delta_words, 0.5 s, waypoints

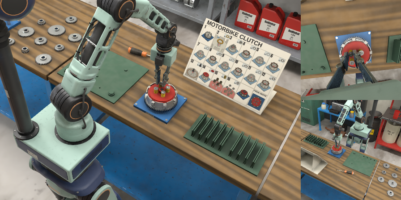R 98 1112 1185, 0 100 0, 89 0 -45, 18. Base. Camera 2113, 3 72 69, 100 -5 0

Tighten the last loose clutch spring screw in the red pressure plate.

R right 1 cw 64 close 18 B500500500
